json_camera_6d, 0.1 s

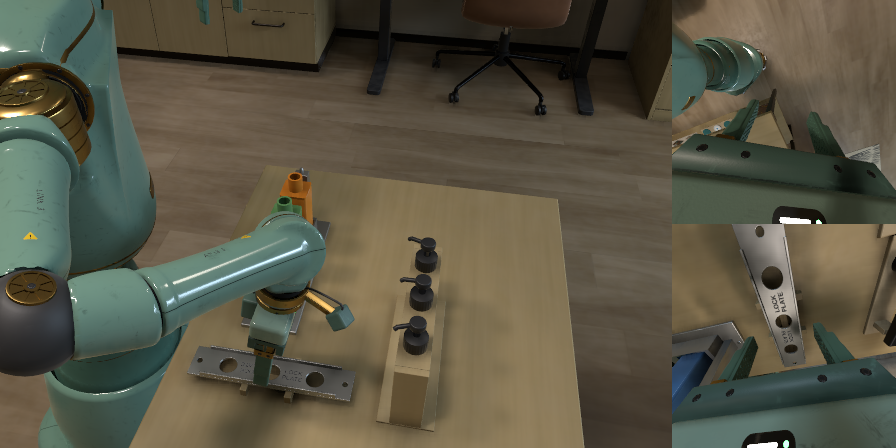R -92 178 878, -17 72 67, -19 64 -74, 78. L -222 -412 1211, -9 69 72, 71 -46 53, 68. Base. Camera 776, 0 -75 -66
{"right": {"position": [-0.092, 0.178, 0.878], "rotation": [0.966, 0.256, -0.029, -0.192, 0.642, -0.742], "gripper": 0.078}, "left": {"position": [-0.222, -0.412, 1.211], "rotation": [-0.698, -0.558, 0.449, 0.711, -0.463, 0.530], "gripper": 0.068}, "base": [0.000, 0.000, 0.000]}

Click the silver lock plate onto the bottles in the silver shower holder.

{"right": {"position": [-0.092, 0.195, 0.891], "rotation": [0.966, 0.255, -0.040, -0.201, 0.643, -0.739], "gripper": 0.078}, "left": {"position": [-0.222, -0.412, 1.211], "rotation": [-0.698, -0.558, 0.449, 0.711, -0.463, 0.529], "gripper": 0.068}, "base": [0.000, 0.000, 0.000]}
